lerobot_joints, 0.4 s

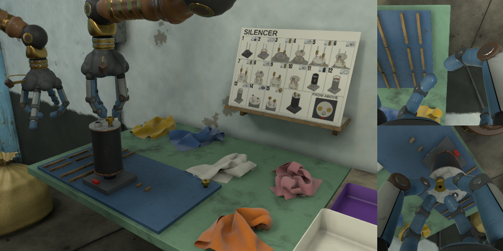R joints 33 66 -105 113 61 -87 -10, 524 -21 259, 0 0 -100, -7 100 0, 28, tips 0 -24 179, 24 0 178, 0 24 179, -23 0 179. L joints 65 77 -126 113 61 -63 14, 513 325 170, 0 0 -100, -70 71 0, 24, tips 0 22 163, 146 0 157, 0 -22 163, -146 0 158. Torso joints 622. Base. Camera -64 -776 540, 74 58 -33, 61 -79 0
{"right_j1.pos": 33.3, "right_j2.pos": 65.5, "right_j3.pos": -104.9, "right_j4.pos": 113.3, "right_j5.pos": 61.3, "right_j6.pos": -86.9, "right_j7.pos": -9.9, "right_grip.pos": 14, "right_thumb_x.pos": 0.0, "right_thumb_y.pos": -23.7, "right_thumb_z.pos": 179.0, "right_index_x.pos": 23.6, "right_index_y.pos": -0.4, "right_index_z.pos": 178.5, "right_middle_x.pos": -0.4, "right_middle_y.pos": 24.1, "right_middle_z.pos": 178.5, "right_ring_x.pos": -23.3, "right_ring_y.pos": 0.0, "right_ring_z.pos": 178.6, "left_j1.pos": 64.8, "left_j2.pos": 77.4, "left_j3.pos": -126.5, "left_j4.pos": 113.3, "left_j5.pos": 61.0, "left_j6.pos": -63.2, "left_j7.pos": 14.5, "left_grip.pos": 12, "left_thumb_x.pos": 0.0, "left_thumb_y.pos": 22.0, "left_thumb_z.pos": 163.3, "left_index_x.pos": 145.9, "left_index_y.pos": 0.2, "left_index_z.pos": 157.3, "left_middle_x.pos": -0.1, "left_middle_y.pos": -21.6, "left_middle_z.pos": 163.4, "left_ring_x.pos": -145.7, "left_ring_y.pos": -0.1, "left_ring_z.pos": 157.9, "t1.pos": 621.7, "forward.pos": 0.0, "left.pos": 0.0, "turn_left.pos": 0.0}

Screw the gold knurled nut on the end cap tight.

{"right_j1.pos": 30.7, "right_j2.pos": 73.0, "right_j3.pos": -109.8, "right_j4.pos": 113.3, "right_j5.pos": 65.7, "right_j6.pos": -79.6, "right_j7.pos": -53.6, "right_grip.pos": 14, "right_thumb_x.pos": 0.0, "right_thumb_y.pos": -23.7, "right_thumb_z.pos": 179.0, "right_index_x.pos": 23.3, "right_index_y.pos": 0.0, "right_index_z.pos": 178.5, "right_middle_x.pos": -0.4, "right_middle_y.pos": 24.2, "right_middle_z.pos": 178.5, "right_ring_x.pos": -23.7, "right_ring_y.pos": -0.6, "right_ring_z.pos": 178.6, "left_j1.pos": 64.8, "left_j2.pos": 77.4, "left_j3.pos": -126.5, "left_j4.pos": 113.3, "left_j5.pos": 61.0, "left_j6.pos": -63.2, "left_j7.pos": 14.5, "left_grip.pos": 12, "left_thumb_x.pos": 0.0, "left_thumb_y.pos": 22.1, "left_thumb_z.pos": 163.3, "left_index_x.pos": 145.2, "left_index_y.pos": 0.2, "left_index_z.pos": 157.9, "left_middle_x.pos": -0.1, "left_middle_y.pos": -21.7, "left_middle_z.pos": 163.3, "left_ring_x.pos": -145.0, "left_ring_y.pos": -0.1, "left_ring_z.pos": 157.8, "t1.pos": 621.7, "forward.pos": 0.0, "left.pos": 0.0, "turn_left.pos": 0.0}
